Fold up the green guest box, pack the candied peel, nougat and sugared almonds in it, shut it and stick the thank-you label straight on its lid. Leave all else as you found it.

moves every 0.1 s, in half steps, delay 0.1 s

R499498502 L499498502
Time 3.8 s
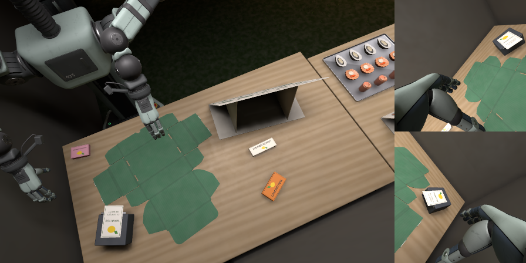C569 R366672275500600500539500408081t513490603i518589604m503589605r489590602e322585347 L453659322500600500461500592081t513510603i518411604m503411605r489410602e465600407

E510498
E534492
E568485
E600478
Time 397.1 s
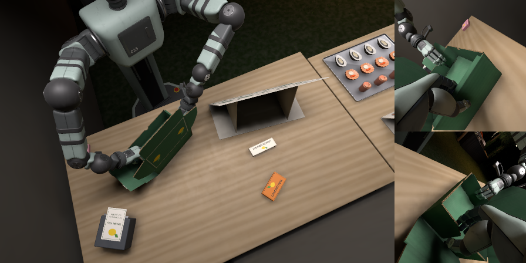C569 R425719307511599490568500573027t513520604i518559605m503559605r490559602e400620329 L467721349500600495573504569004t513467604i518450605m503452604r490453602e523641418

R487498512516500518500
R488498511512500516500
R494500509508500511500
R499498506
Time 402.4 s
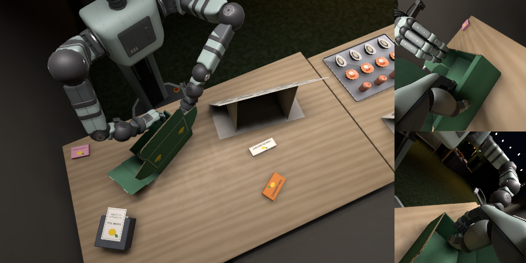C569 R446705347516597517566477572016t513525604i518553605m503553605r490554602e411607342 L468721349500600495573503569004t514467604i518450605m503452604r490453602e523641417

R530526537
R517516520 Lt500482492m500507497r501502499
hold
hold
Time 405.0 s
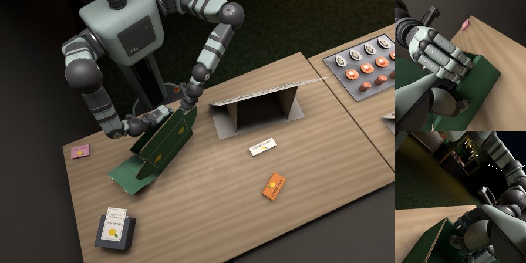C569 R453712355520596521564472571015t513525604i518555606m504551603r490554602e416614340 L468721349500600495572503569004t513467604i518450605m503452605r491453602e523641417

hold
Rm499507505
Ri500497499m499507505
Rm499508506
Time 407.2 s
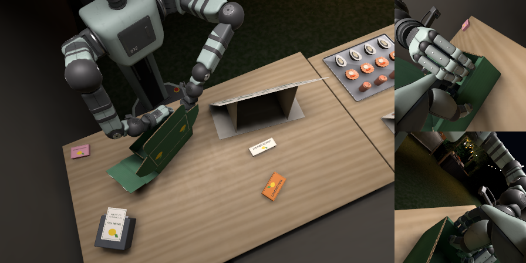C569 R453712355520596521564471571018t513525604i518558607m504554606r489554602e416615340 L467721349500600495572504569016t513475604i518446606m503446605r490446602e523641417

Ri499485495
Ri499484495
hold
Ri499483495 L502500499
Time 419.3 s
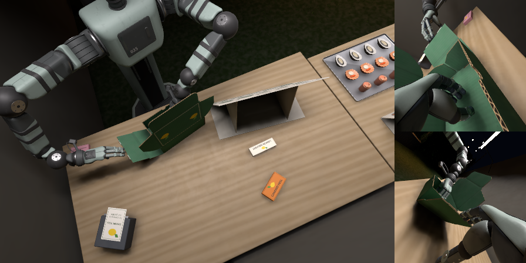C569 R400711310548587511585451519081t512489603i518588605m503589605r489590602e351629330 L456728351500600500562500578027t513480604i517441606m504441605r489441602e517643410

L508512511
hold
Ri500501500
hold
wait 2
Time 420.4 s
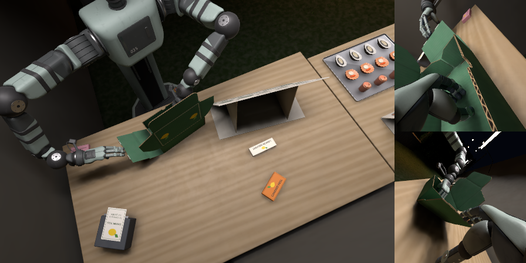C569 R400711311548587511585451519081t512489603i518590604m503589605r489590602e351629330 L459731353500600499561501579026t513481604i517442605m504442605r489441602e519645412

L501514504m499499500
Lt500498500i500498500
L501512504
L500512503i501497500
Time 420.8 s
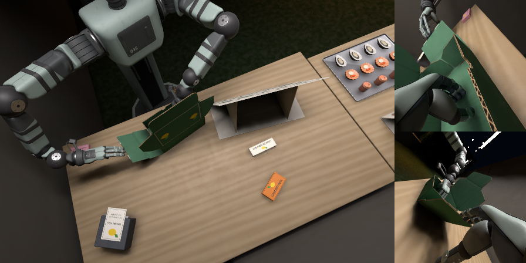C569 R400711311548587511585451519081t512489603i518590604m503589605r489590602e351629330 L458731353500600500561500579027t512481604i517443605m503442605r489441602e519645412

L496510501m500499500
L492510496t501497500
L488510494
L485510494t501490499i499502500m500501500
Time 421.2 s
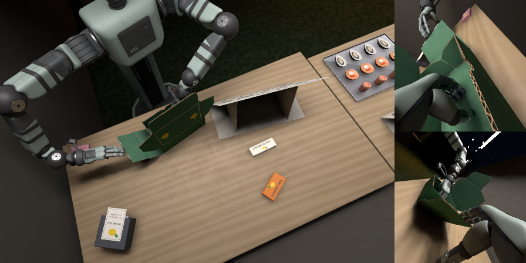C569 R400711311548587511585451519081t512489603i518590604m503589605r489590602e351629330 L457731352500600500561500579032t512486605i518441605m503441605r489441602e518645411

L484510492t503480496i499507499m501504499
L483510490t504471492i499511497m501507498
L480510490i500510497
L482508489t502485496i500505499m500502500
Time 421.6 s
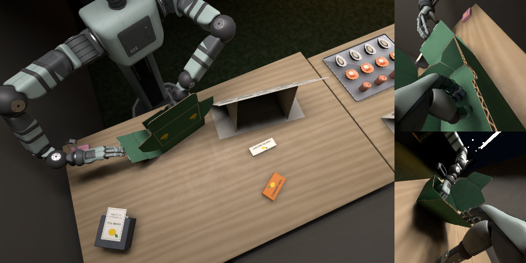C569 R400711311548587511585451519081t512489603i517590604m503589605r489590602e351629330 L454731349501600500562499579009t513469601i517449603m504447603r489441602e515645408

L481506492t499516505i501489503m499492503
Ri500499500 L482508493t499518506i500486504m499489504
L482510493t499516504i500483504m499488504r500499500
L482514493t500513503i500486503m500490503
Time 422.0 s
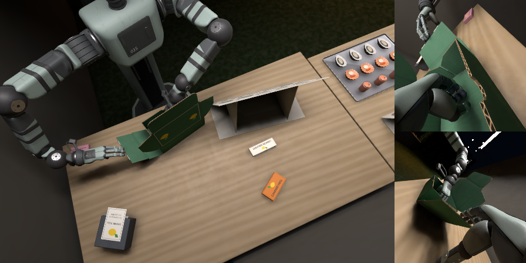C569 R400711311548587511585451519081t512489603i517589604m503589605r489590602e351629330 L450731346500600499561501579014t512472603i518446604m503444604r489441602e512646405

Ri500501500 L482516493t501511502i500488502
L482516493t502509502
L484516495t503505501i501492501
L485514496t504501501i501494501
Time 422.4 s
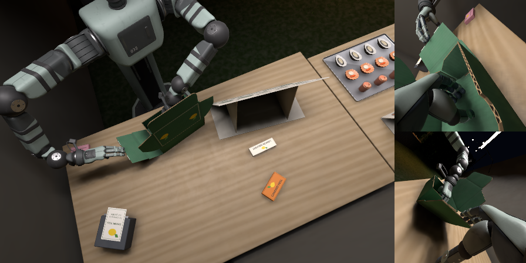C569 R400711311548587511585451519081t512489603i518590604m503589605r489590602e351629330 L448731344500600499561501579033t510484605i517439606m503439606r489441602e509646403

L487514500t506497500i501495501m500497501
L487512500t506494500i501495501m500498501
L488512501t506492499i501496500
Lt505491499m500499500
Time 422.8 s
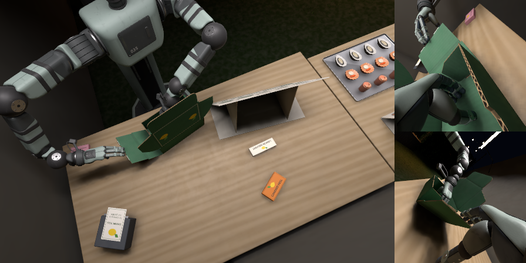C569 R400711311548587511585451519081t512489603i518590604m503589605r489590602e351629330 L445731343500600499561501579037t512488605i518438606m503438606r489441602e507646401

L498512504t503491499i500498500m499500500
Lt503492499i500499500
Lt502491499m500501500
Rm500501499 Lt502492499i500501500
Lt500494499i500501500
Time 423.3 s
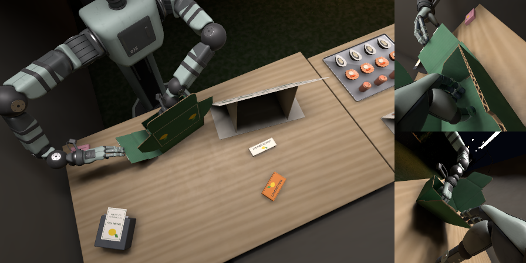C569 R400711311548587511585451519081t512489603i518590604m503589605r489590602e351629330 L444731342500600499562501579031t515482605i518438606m503439606r489441602e506647401

Li500501500m500501500
Li500502500
L502508506t499499500
R496498501m500500501 L503498508t498500500i500502500
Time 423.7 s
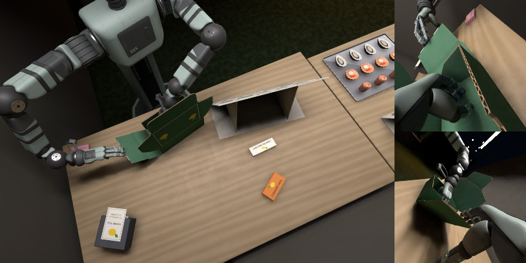C569 R400711310548587511585451519081t512489603i518590604m503590604r489590602e351629330 L444731342499600499561501579023t515476604i518439605m503441605r489441602e507647401

R490498497 L508488511t498502500m501501500
R488500494 L520482520t498504501
R486502495m500499500 L533484530
R487506500498504501500 L545490536502500499500
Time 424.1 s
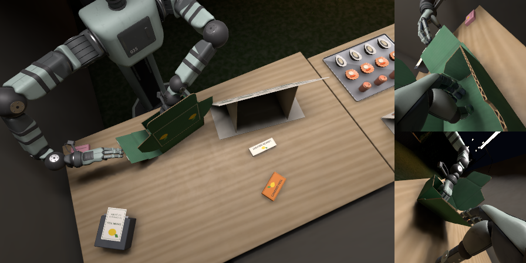C569 R398711309548587511585451519081t512489603i518590604m503590605r489590602e350630330 L447728345500600500561500579024t513478604i518441605m504441605r489441602e508645402

R491512502498508504500 L548496541
R496518505498508504500 L548500541m499500500
R498520507498508504500 L544506539e536504538
R500518507500506503500e496506501 L534512529
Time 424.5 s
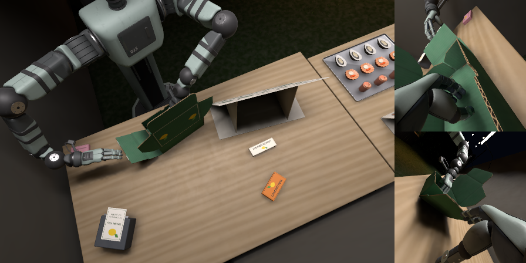C569 R396714309547588508587453516081t512489603i518590604m503590605r489590602e349630330 L456728352500600500561499579026t513480605i518441605m504441605r489441602e517642410

R502512506 L522516519
R501504504500502500500 L510510510
hold
hold
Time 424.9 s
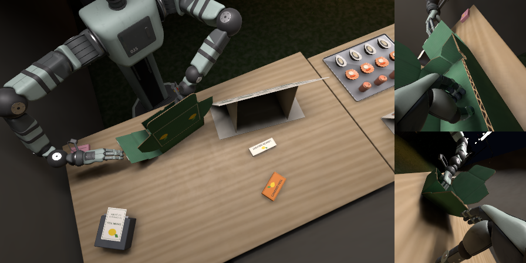C569 R396717310546589507588454513081t512489603i518590604m503590605r489590602e349631330 L461731356500600501561499579026t513480605i518441605m503441605r489441602e521643414

hold
L500500503
L500504503
L500510503
L500516503
R501500502
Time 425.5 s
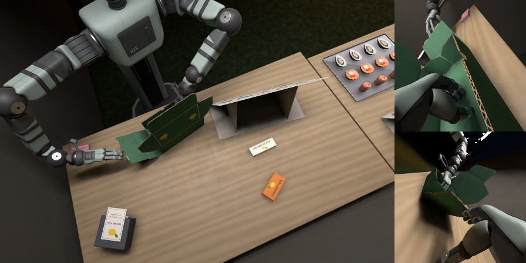C569 R396717310546589506588454513081t512489603i518590604m503590605r489590602e349631330 L461731356500600500561500579026t512481605i518442605m503442605r489441602e521643414

L502516503
Lm501499500
Li500498500
L504514505
Lt501498500i500498501
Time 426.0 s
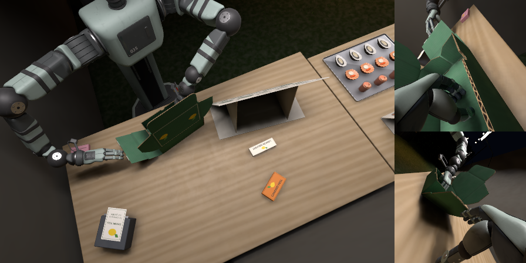C569 R396717310546589507588454513081t512489603i518590604m503590605r489590602e349631330 L461731356500600501562499579027t513481605i518442605m504441605r489441602e520643414

Li500498501
Lt500498500
Lt500497500
hold
Lt500497499i500497500
L501512504
Lt500497499
R501498502 L501512504i500497501m499500500
R505492506 Lt500496500
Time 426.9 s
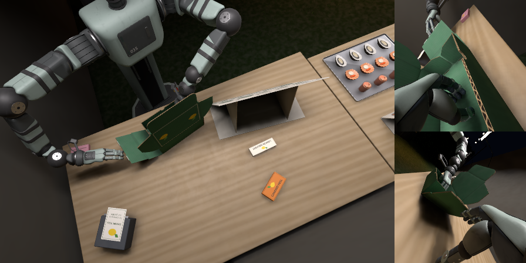C569 R396717310546589507588454513081t512489603i518590604m503590605r489590602e349631330 L461731356500600500562500579027t513481604i518442605m504441605r489441602e520644414

R510484510 L502514503m499500501
R515478514500498500500 Lt501496500
R521474514498496501500 Li500496501
R524474515500492503500 Lt501496500
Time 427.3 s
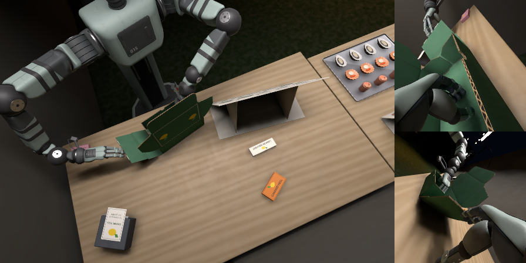C569 R398714311546589507588454513081t512489603i518590604m503590605r489590602e351628330 L461731356500600500562500579027t512481604i518442605m503441605r489441602e520644414

R524476515500490503500 Lt501495500
R526478515500490503500
R526478515500490503500 Li500496501m501500500
R528480517501492502500
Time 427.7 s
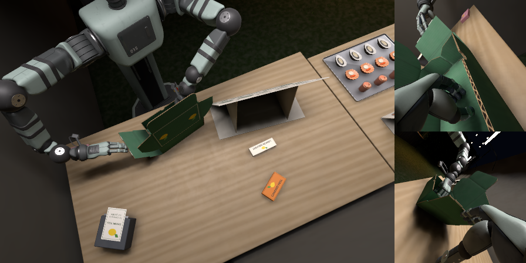C569 R404709315543590509588456520081t512489603i517590604m503590605r489590602e356622330 L461731356500600500562500579027t513481605i518442605m503441605r489441602e520643414

R529482518501492502500 L501514504i500496501
R529484518498492501500
R530484517498492501500
R532486519500492500500 Lt501495499m499500500
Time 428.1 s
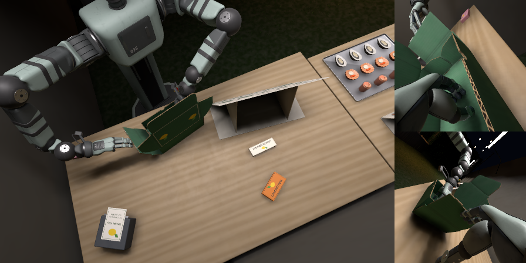C569 R410705318542590511587457525081t512489603i517589604m503590605r489590602e362618331 L461731356500600500562500579027t513480605i518442605m504441605r489441602e520643414

R531486522500490500500
R536488528500490500500i502505498m502505499 L501514504i501494501
R540488530500490500500i503507498m503508499
R541490532500488500500i503509497m503510498 L502512506i501490502
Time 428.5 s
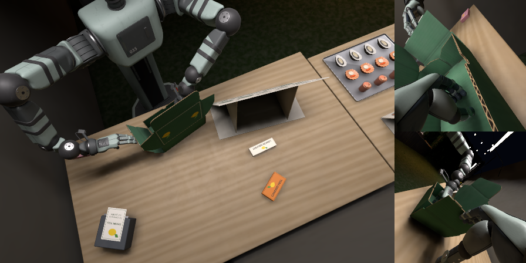C569 R415703321541590514585457529081t512489603i516583606m501583606r489590602e366614331 L461730355501600501562499579025t512481605i517446605m503442605r489441602e521643414

R540494530500488500500i504511496m503512498 Li501489502
R540498530498488501500i504512496m504513498 Lt501494499i500487502m500497501
R540498530498488501500i504512495m504514497 L500514503i500485502
R540498530500488500500i504513495m504514497 L498512504i500485502
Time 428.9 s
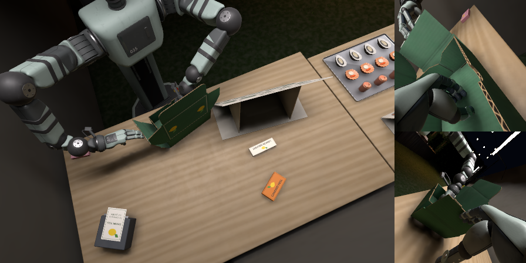C569 R421702325540590516584457534081t512489603i517585606m503585606r489590602e371613331 L461730356500600500562499579022t513480604i518447604m503443604r489441602e521643415

R539500528502488499500i503513495m503513496 Li501484502m501496502
R539502526500488497500m503512496 Lt500498500i501483502
R538506524500490497500i502511495 Lt500501500i501483502m500495502
R533504520500490497500m502510497 Lt499504501i501484502m500495502
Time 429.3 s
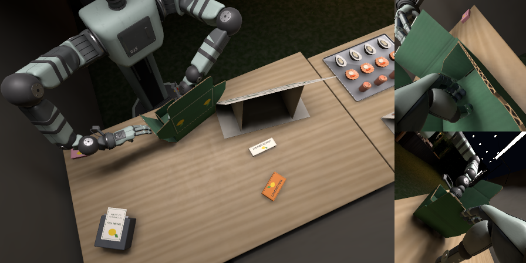C569 R428704330539590519581456539081t512489603i519590604m505591605r489590602e376614330 L461730356500600500561500579020t513475604i518442605m504443605r489441602e521643415

R524502515i501508496m500506498 Lt499505501
R515500514i500508496m500505499 L498510504502500499500
R511500512500496500500m500505499 Lt500502500i500494500m500495500
Rm500505499 L496512501i500497500
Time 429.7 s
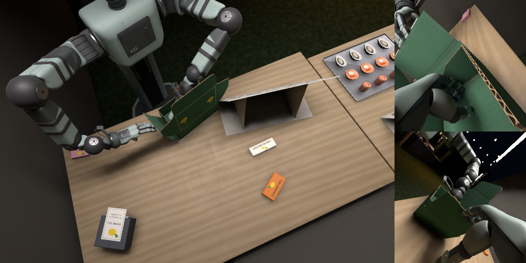C569 R431704331540589521579455541081t512489603i519590603m504592604r489590602e378615329 L462731356500600500561500579028t513479605i518434606m504443606r489441602e521644415

Li500499500m500494500
Ri500509497m500506499 Li500501500
Li499502500m500493500
R508502504498500501500i501507497m500506499 Li499504500m500492501
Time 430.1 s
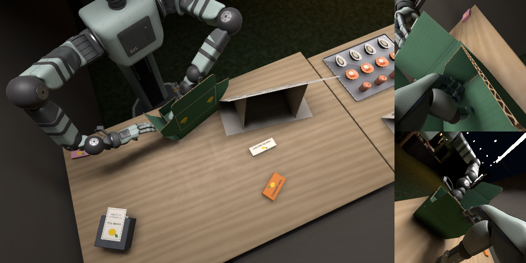C569 R431704331540589522579455541081t512489603i518589603m504591605r489590602e378616329 L462731356499600499561501579028t512480604i518434606m503444605r489441602e521644415

R501506492498504501500i501506497m501505499 L496510501i499505500m500491501
R494510479498508501500 L496508501t501501500i500507500m500490501
R490508480i500503499 L496508501i500508499
R487504490500504503500i499498501m500497501 L493506500i500510499m500492500
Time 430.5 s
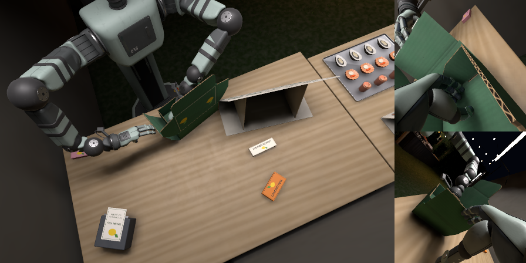C569 R431706329541589520580455539081t512489603i519593602m504595604r489590602e377617328 L461731356499600500561501579030t513480604i518433606m503441605r489441602e521644415

R484502495500506503500i499495502m499495501 L489506498i499511498
R480502493500508503500i499493502 L485506496i499511498
R473502490501508504500i500497501m499496500 L480506493i499511498
R468504487502510506500i500500501 L476506491t500502501i500507499
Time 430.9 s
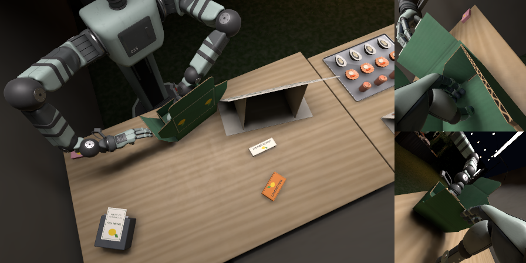C569 R427706327540590518583456535081t512489603i518588604m503591605r489590602e375617328 L459731355500600500561500579026t513479604i517443605m503438605r489441602e520644413

R465504484502512506500 L472506489i501499501m500497501
R465504484501514504500 L472506489i501495501m500499501
R465504484502516506500m500501500 L473506488
R467502482502516506500 L476506485m501500501
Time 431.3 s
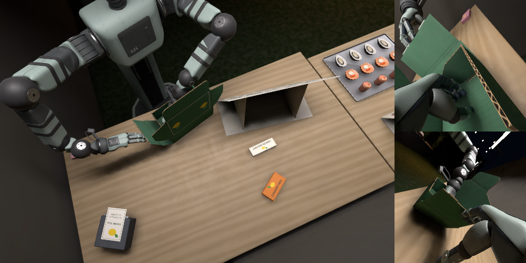C569 R421707323538591517587459528081t512489603i518589604m503589605r489590602e371617329 L455731352500600500561499579026t512480605i518444605m503438605r489441602e516644409

R470502483502516506500 L477506482
R468504484502516506500 L477506480m501500501
R467504482502518506500 L476508481
R467506482502518506500 L478508481
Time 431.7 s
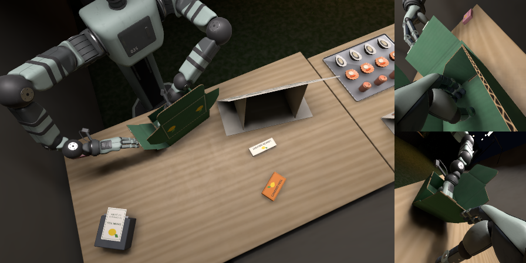C569 R413708319536592513592463515081t512489603i518589604m503589605r489590602e367616330 L449731347500600500561500579029t513482605i518441605m504440606r489441602e511644405

R468506481502518506500 L478508481t500499500m500499500e478516481
R470506483504516505500 L478508481
R470506483504516505500 L478508481t500498499m499499500
R471506484504518505500 L478508481
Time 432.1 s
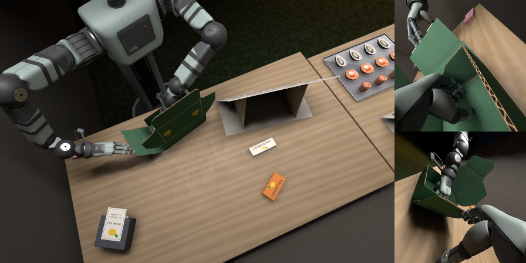C569 R406710315534594511594466502081t512489603i518589604m503590605r489590602e363615331 L445731343500600500561499579029t513483605i518441605m504441605r489441602e507646401

R474504482504518505500 L480508480t500497499
R475506484504516505500 L480508480
R474504482502516506500 L479508478t501497500
R472504483502516506500 L479508478t501496500
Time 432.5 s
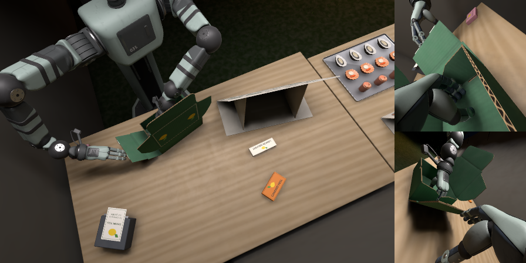C569 R400711310532594510595469489081t512489603i518589604m503590605r489590602e360616331 L441731338500600500561500579028t512482604i518442605m503441605r489441602e502646398

R471504482504516505500 L480508480
R472506479502516503500 L480508480i500499501
R473508478502516503500 L477508480
R474508479502514503500 L477508480t501496500
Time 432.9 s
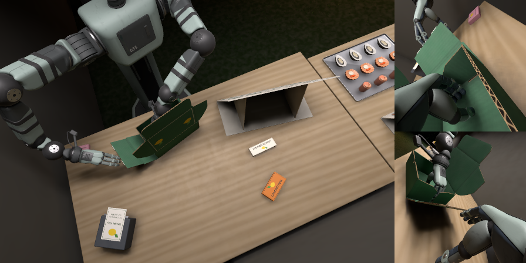C569 R394712306530595508594473477081t512489603i518589604m503590605r489590602e357616332 L437731333500600501561499579027t513481605i518442605m503441605r489441602e497647395

R478508484502512503500 L481508484
R483506488501510502500 L486508488t500497500
R491502494
L497508500i500497501
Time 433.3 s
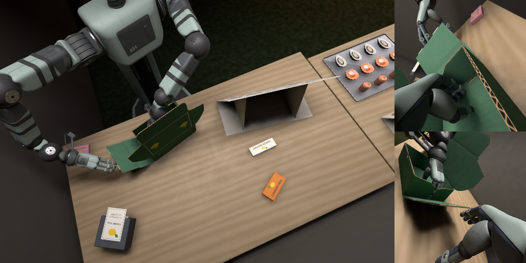C569 R390714302529596507592475469081t512489603i518589604m503590605r489590602e355618332 L433731330500600501561499579025t513479605i518443605m503442605r489441602e492648393

Lt500498499i500497500
hold
Lt500500499
hold
Li500497501
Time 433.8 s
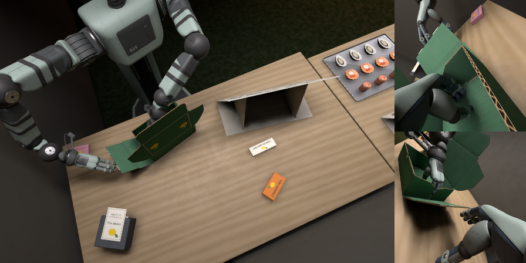C569 R389714302529596507592475469081t512489603i518589604m503590605r489590602e355618332 L433731329500600500561500579024t513478604i518442605m503441605r489441602e491648393

Lt500501501
Li500496501m501498501
R500500500 Lt500502501
hold
hold
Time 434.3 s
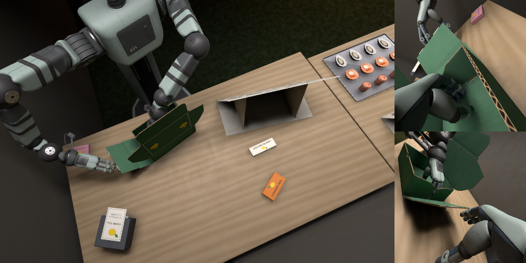C569 R389714302529596507592475469081t512489603i518589604m503590605r489590602e354618332 L433731329500600500561500579024t513478604i518442605m504441605r489441602e491648393

R500498503 Lt499503500i499495501
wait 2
Lt499503500m500498501
Lt500502500
hold
Li500495500
Lt500499500m500497501
hold
Lt500498500i501496501
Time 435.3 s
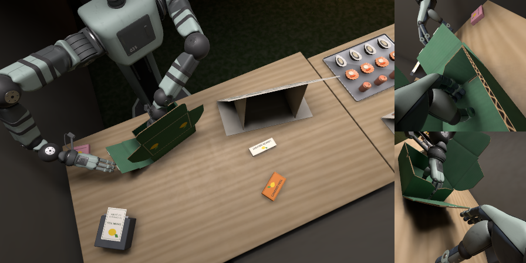C569 R389714302529596507592475469081t512489603i518589604m503590605r489590602e354618332 L433731329500600500561500579029t512482604i517440605m504441605r489441602e491648393

L504502505
L509492508i501498501
L521488514500504497500
L536484521499506498500i500503500m500501500
